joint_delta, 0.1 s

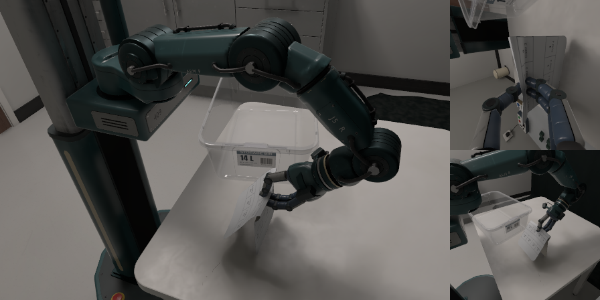R joints 25 -17 71 62 -6 95 -6, 436 -119 871, -75 1 -66, 66 -1 -75, 1, tips 0 -8 122, 10 7 123, -10 8 123. Torso joints 691. Camera 556 -565 1366, -33 71 -63, 93 37 -7

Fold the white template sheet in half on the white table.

R475530569404497511495499t500499500i500500500m500500500
